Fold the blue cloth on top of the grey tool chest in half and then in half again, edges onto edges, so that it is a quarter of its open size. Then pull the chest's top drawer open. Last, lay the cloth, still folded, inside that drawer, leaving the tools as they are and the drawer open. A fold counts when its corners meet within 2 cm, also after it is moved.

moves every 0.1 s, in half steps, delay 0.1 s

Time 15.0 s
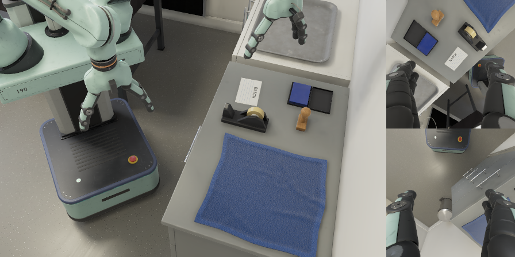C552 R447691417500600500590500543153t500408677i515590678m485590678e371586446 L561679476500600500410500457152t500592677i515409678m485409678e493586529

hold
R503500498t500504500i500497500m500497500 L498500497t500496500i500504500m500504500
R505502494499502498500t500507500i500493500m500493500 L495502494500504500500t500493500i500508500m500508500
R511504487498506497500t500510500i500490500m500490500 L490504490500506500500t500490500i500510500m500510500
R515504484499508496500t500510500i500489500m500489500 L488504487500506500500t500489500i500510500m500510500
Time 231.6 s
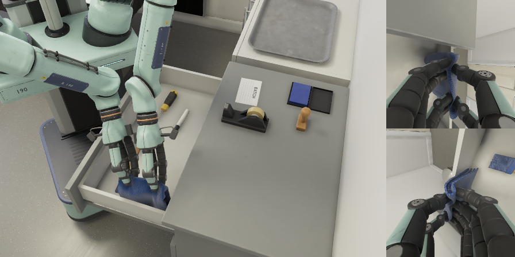C552 R451738396524571434517564575000t500491676i515515677m485510678e378626413 L471738391511574434484436425000t500512676i515492678m485487677e481607474

R503518518500484500500 L508518529500484500500
R503520518500486500500 L507518530500486500500
R504520519500490500500 L508520529500488500500
R505522524500494500500 L509522526
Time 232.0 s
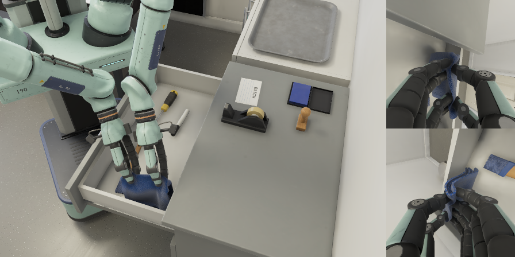C552 R452741399531571437508564576000t500491676i515515677m485510678e377628411 L473741398519574435492436424000t500512676i515492678m485487677e480609473

R506526525 L509526523
R507530527501502502500 L510528525500502500500
R508532529501506502500 L510530525500506500500
R510532530500508500500 L512532523500510500500
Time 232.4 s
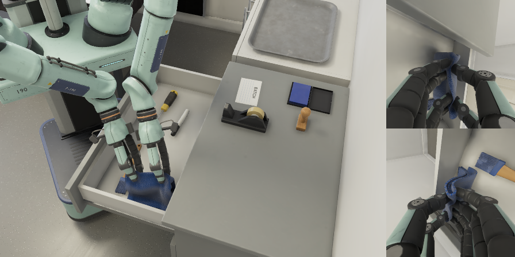C552 R453746404533571438507564576000t500491676i515515677m485510678e382632412 L475747403521574436494436424000t500512676i515492678m485487677e483613472

R511534532500512500500 L512534523500512500500
R510534535500514500500e556528529 L512534523500514500500
R510534535498514501500e560520538 L511532522500514500500
R509530533498512501500e555522539 L510530520500514500500
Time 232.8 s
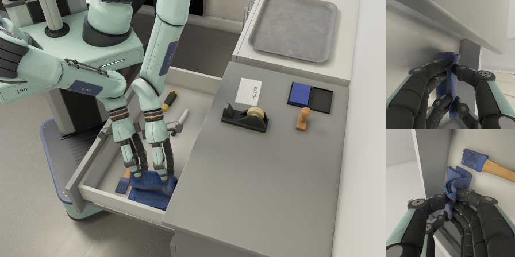C552 R456753411528571435513564576000t500491676i515515677m485510678e392638416 L477754408516574435488436424000t500512676i515492678m485487677e491619473

R510528530500512500500e544526530 L510528520500512500500
R510526527500512500500 L509526519498512501500
R510526527500512500500 L509526519498512501500
R509526526501510502500e534520530 L510524517500512500500e521520509
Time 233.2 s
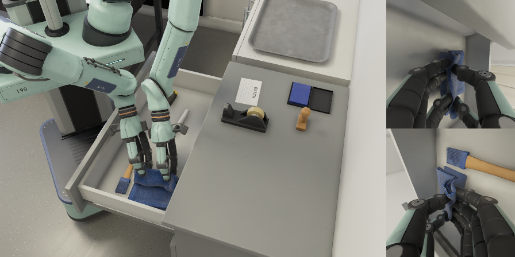C552 R458759417522571433519564574000t500491676i515515677m485510678e402643423 L478760412510574433481436426000t500512676i515492678m485488677e498625475

R505516516500508500500 L505514511
R500504507500504500500
L500500500
hold
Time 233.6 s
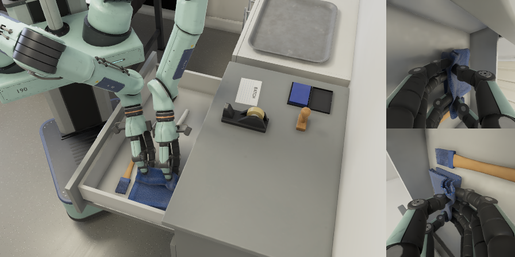C552 R459763421518571432523565573000t500491676i515515676m485510678e407646427 L480763415506574433477436427000t500512676i515492678m485488677e500628476

R500500503
R504500512 L506498508498502501500
R508500521498502501500 L510498517
R512498531496504501500 L514498527496504501500
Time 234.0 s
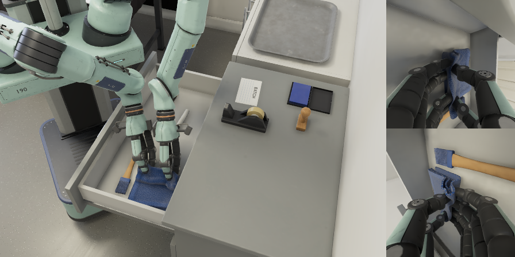C552 R460763422518571432523564573000t500491676i515515676m485510678e407646428 L480763416506574433477435427000t500512676i515492678m485488677e501628476

R512498533496504501500 L514498529494504502500
R512500533496502501500 L514500529494504502500
R512500531497502502500 L513500525
R509500523497504502500 L511500522497502500500
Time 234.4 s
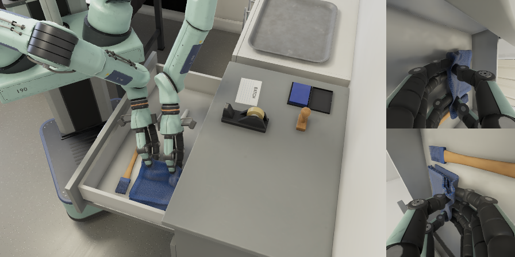C552 R463763429516569429524567570000t500490676i515515676m485510678e413647434 L483763422504572430476433430000t500512676i515492678m485488677e507629482

R506500518 L509498516497502500500
L504500509498502501500
hold
hold
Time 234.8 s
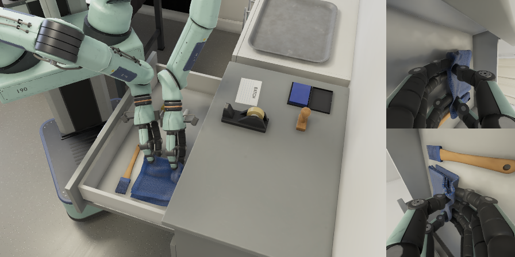C552 R464763432514568428524568569000t500490676i515515676m485510678e416648438 L484763425503571429476432431000t500512676i515492678m485488677e510630486

hold
L502498499t500471483
Lt500481489i500515492m500513494
L501496502t500500497i500497498m500498499
L502494503t500514500i500483500m500487501
L505490506t500517501i500481500m500485501
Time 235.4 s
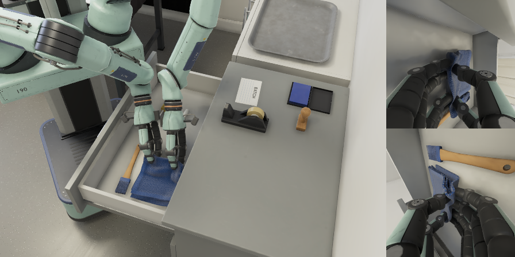C552 R464763432514568428524568569000t500490676i515515676m485510678e416648438 L484762425503571429476432431003t500513675i515490677m485486677e511630486

R500498500 L505486511t500517502i500481501m500486502
L505480516t500508501i500492501m500494501
L505474521t500501500i500499500m500499500
L508466529t500498500i500502500e496462528
